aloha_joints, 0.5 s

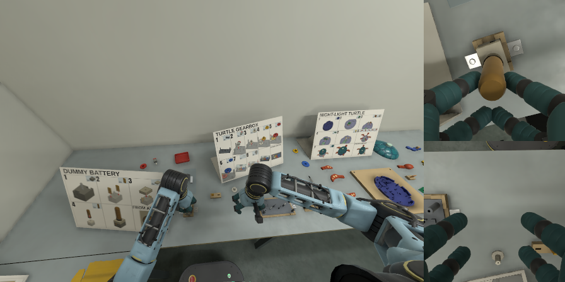R joints 31 50 -61 126 50 -93 -25, 332 -164 147, 0 0 -100, 0 100 0, 48, tips 19 -32 131, 19 32 131, -19 32 131, -19 -32 131. L joints -1 -2 -24 108 -2 -108 96, 366 93 104, 0 0 -100, -30 -95 0, 16, tips 18 14 131, 19 -18 131, -19 -8 128, -19 4 127. Torso joints 840. Base. Camera 133 -8 742, 70 -5 -72, -8 -100 0
[-0.010, -0.035, -0.425, 1.890, -0.034, -1.893, 1.678, 0.15, 0.018, 0.014, 0.131, 0.019, -0.018, 0.131, -0.019, -0.008, 0.128, -0.019, 0.004, 0.127, 0.546, 0.872, -1.072, 2.197, 0.880, -1.629, -0.434, 0.43, 0.019, -0.032, 0.131, 0.019, 0.032, 0.131, -0.019, 0.032, 0.131, -0.019, -0.032, 0.131, 0.840, 0.000, 0.000, 0.000]

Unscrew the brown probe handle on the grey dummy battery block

[-0.043, -0.118, -0.393, 1.885, -0.136, -1.883, 1.889, 0.01, 0.019, 0.004, 0.127, 0.020, -0.002, 0.125, -0.019, -0.003, 0.126, -0.019, -0.001, 0.125, 0.546, 0.873, -1.071, 2.197, 0.880, -1.628, -0.434, 0.43, 0.019, -0.033, 0.130, 0.019, 0.032, 0.131, -0.019, 0.032, 0.131, -0.019, -0.032, 0.131, 0.840, 0.000, 0.000, 0.000]
